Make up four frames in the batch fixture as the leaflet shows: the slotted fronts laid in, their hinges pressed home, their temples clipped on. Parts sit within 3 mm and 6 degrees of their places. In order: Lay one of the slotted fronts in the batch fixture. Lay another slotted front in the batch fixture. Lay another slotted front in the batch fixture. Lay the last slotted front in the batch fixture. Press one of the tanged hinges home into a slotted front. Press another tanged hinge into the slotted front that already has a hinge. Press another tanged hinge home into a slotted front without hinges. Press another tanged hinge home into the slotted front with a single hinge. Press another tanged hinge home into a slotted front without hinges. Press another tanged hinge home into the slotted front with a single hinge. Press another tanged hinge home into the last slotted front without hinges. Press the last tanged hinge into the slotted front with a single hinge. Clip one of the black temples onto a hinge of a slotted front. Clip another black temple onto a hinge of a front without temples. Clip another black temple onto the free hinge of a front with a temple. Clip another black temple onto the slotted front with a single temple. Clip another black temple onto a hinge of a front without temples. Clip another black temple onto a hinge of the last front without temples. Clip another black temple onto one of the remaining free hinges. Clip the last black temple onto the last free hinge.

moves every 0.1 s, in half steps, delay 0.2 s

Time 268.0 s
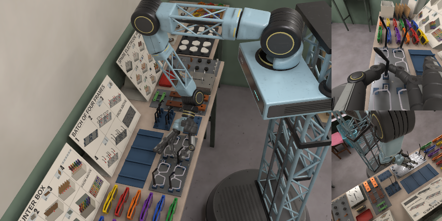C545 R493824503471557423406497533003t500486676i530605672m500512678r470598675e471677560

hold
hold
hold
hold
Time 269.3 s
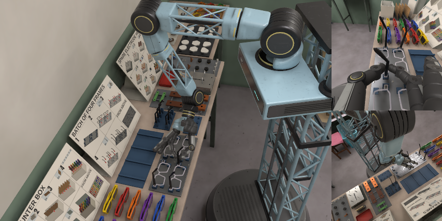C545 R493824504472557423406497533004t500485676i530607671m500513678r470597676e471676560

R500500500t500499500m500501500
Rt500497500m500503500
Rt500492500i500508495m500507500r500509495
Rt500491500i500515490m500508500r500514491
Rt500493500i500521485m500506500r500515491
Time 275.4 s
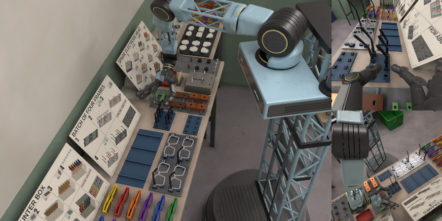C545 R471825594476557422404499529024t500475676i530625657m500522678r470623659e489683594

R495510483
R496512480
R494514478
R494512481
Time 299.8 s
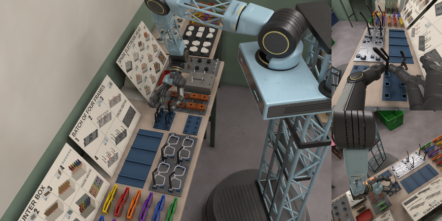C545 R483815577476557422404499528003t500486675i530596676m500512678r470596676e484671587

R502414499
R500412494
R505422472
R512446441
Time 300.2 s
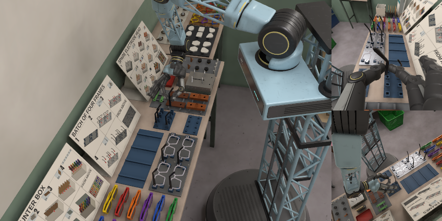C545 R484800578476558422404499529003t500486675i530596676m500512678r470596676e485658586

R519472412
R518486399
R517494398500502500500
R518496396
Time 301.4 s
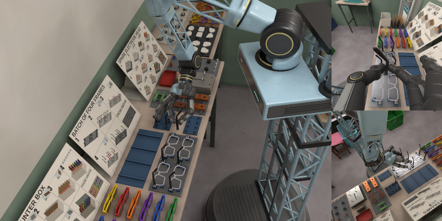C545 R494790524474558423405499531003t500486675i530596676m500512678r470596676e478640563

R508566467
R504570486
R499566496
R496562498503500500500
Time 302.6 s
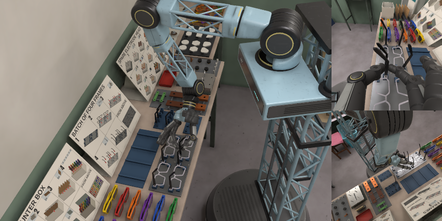C545 R495819513473558423405498531003t500486675i530596676m500512678r470596676e472671562

R500500500
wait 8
R500502500
R500504500498502501500
R499504498
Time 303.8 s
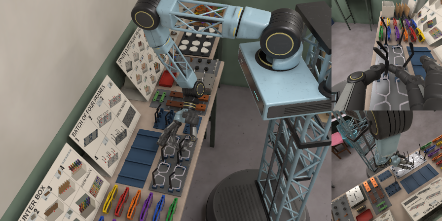C545 R495820513473558423405498532003t500486675i530596676m500512678r470596676e472672562

R499504498
R499504498498500501500
R499504498
hold
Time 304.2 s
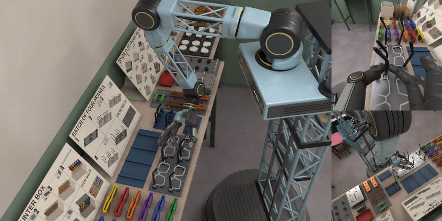C545 R495821512472557423405498532003t500486675i530596676m500512678r470596676e472673563

hold
hold
hold
hold
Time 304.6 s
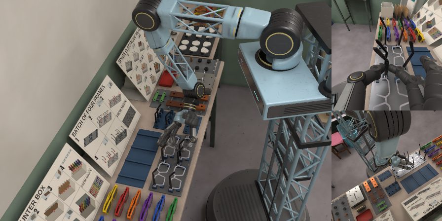C545 R495821512472556422405498532003t500486675i530596676m500512678r470596676e472674563

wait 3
R501502502
hold
R501504504
R500504503
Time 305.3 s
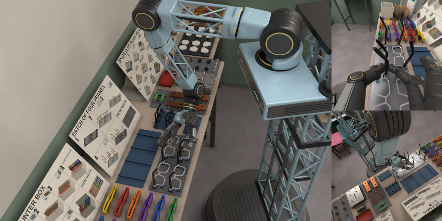C545 R495822512472557422405498532003t500486675i530596676m500512678r470596676e472674563

R500506500
R500506500
R500508500
R500508500
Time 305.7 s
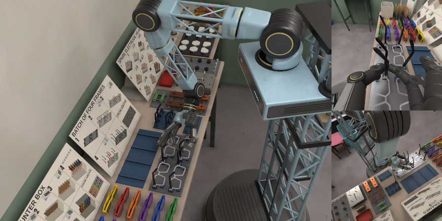C545 R495822513472556422405498532003t500486675i530596676m500512678r470596676e472675564

R500506500
R500504500
R500504500
R502504499
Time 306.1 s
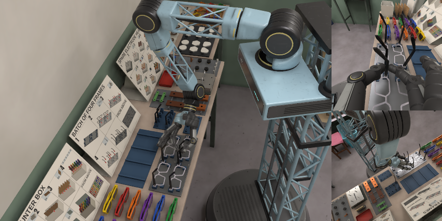C545 R495824513472556422405498532003t500486675i530596676m500512678r470596676e472677564

R500506500
R500506500
hold
R500506500
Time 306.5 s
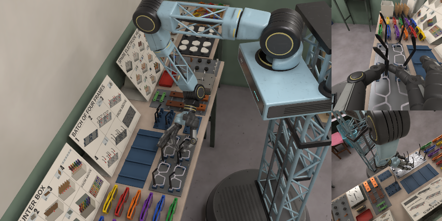C545 R495824513472556422405498532003t500486675i530596676m500512678r470596676e472677564

hold
R500508500
R500500500
hold
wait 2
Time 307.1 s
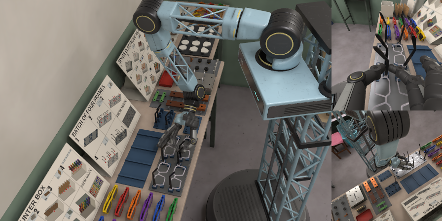C545 R495824513472556422405498532003t500486675i530596676m500512678r470596676e472678564

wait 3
R500500500
hold
Rt500506497i500499500m500488495r500499500
R500500500t500502499m500496498
Rt500499500i500501500m500501500r500501500
Ri500501500r500501500
Rt500499500
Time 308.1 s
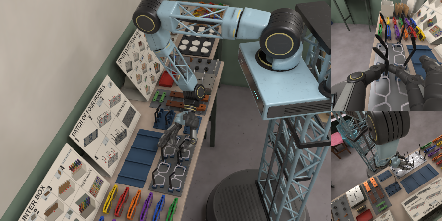C545 R495824513472557422405498532004t500485675i530595676m500513678r470595676e472677564

Rt500499500m500501500
Rt500497500m500503500
Rt500492500i500509495m500508500r500509495
Rt500491500i500517490m500508500r500516491
Rt500493500i500519489r500521487
Ri500519487r500519487
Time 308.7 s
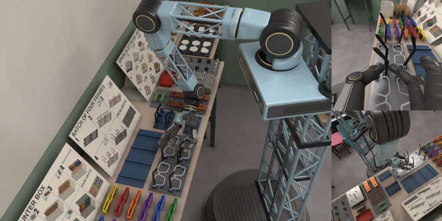C545 R495824513472557422405498532011t500482675i530597675m500517678r470597676e472677564

Rt500499500i500513490
Ri500509493r500508493
Ri500505496
Rr500503497
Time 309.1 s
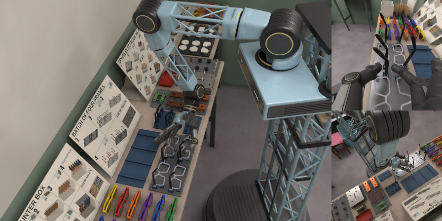C545 R495824513472557422405498532024t500475676i530619661m500523678r470620661e472677564

Rr500505496
hold
Ri500500499r500504496
R500498503r500501499
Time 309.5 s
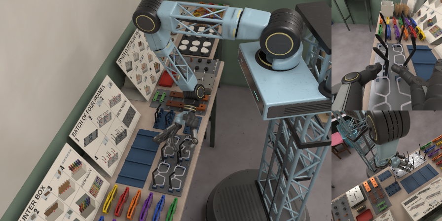C545 R495824513472557422405498532024t500475676i530624657m500523678r470621660e472677564

R502494509i500501499
R505490514i500505496
R507484520i500505496
R507478523
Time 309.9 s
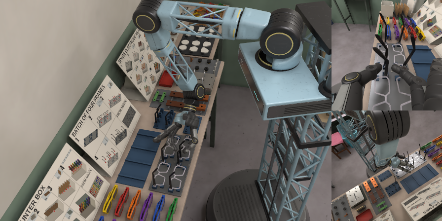C545 R495824513472557422405498532024t500475676i530620661m500523678r470625657e473677564

R508468525
R508456525
R507442523
R504432526
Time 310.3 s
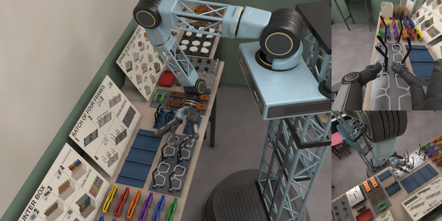C545 R497820518472557423405498533024t500475676i530624658m500523678r470625657e474673567

R499426533499498498500
R490432549
R479444567499496498500
R469464583
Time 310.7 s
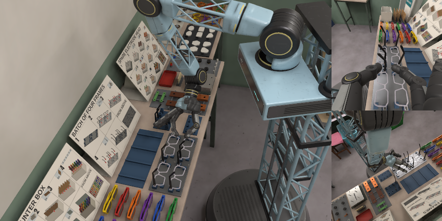C545 R498807523472557423405498533024t500475676i530624658m500523678r470625657e476659568

R463484591499496498500
R460498597
R456500602502498499500
R452498606502498499500
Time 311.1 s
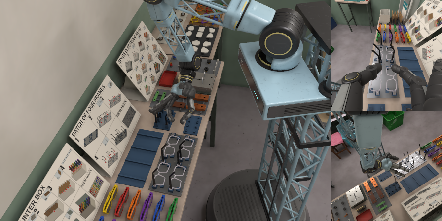C545 R492798539474557422405499531024t500475676i530624658m500523678r470625657e479650571

R449498606
R447500600500498500500
R448502599
R452506597
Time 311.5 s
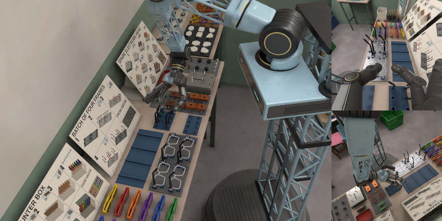C545 R483798560476558422404500529024t500475676i530623658m500523678r470625657e481650576

R458512595
R465528581
R471550558
R479568531
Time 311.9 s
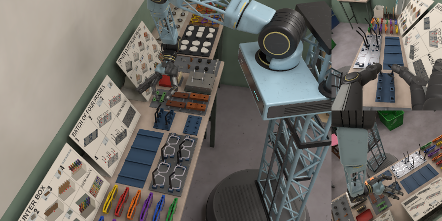C545 R473799579477558421404500528024t500475676i530623658m500523678r470625657e483656582

R488574508
R496570495
R499560490
R501550492
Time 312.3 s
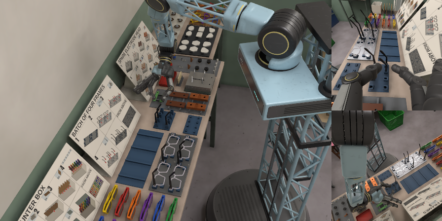C545 R469811588477557421404500528024t500475676i530623658m500523678r470625657e484670587

R502540493
R503532497
R503524497
R500516497
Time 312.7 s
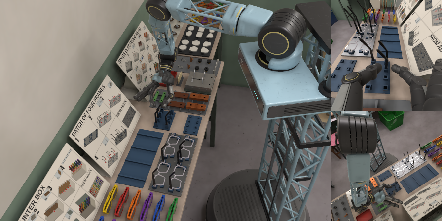C545 R469821586477557421404500528024t500475676i530623658m500523678r470625657e484679588

hold
hold
hold
hold
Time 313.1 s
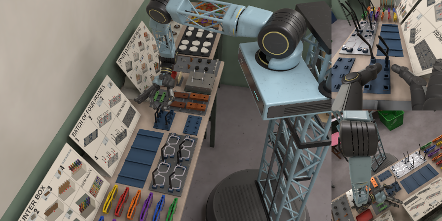C545 R469825586477557422404500528024t500475676i530623658m500523678r470625657e485682588

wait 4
R499502498
R499504496
R498508491
R497510487
R494512484
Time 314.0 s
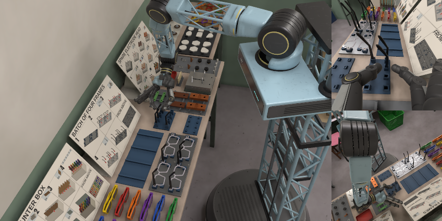C545 R469825585477558422404500528024t500475676i530623658m500523678r470625657e485682588

R493514480
R493514480
R494510481
R497506487
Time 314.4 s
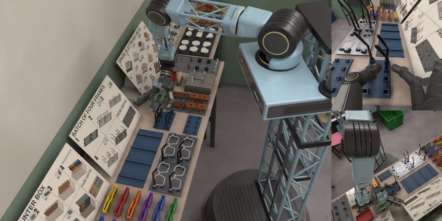C545 R468828582477558422404500528024t500475676i530623658m500523678r470625657e484684587

R498504491
hold
hold
hold
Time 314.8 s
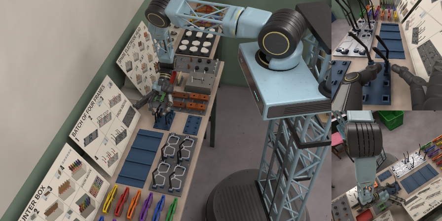C545 R467830579477558422404500528024t500475676i530623658m500523678r470625657e483685585

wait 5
Rt500503500m500497500
Rt500504500m500495500
Rt500504500
Rt500504500m500495500
Rt500504500m500495500
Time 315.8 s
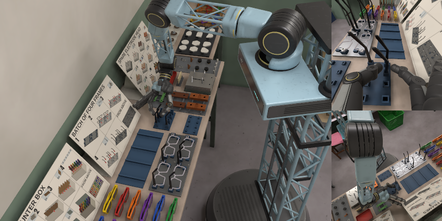C545 R467830579477558422404500528019t500478676i530623658m500520678r470625657e483685585

Rt500504500m500495500
Rt500504500m500495500
Rt500504500m500495500
Rt500504500m500495500
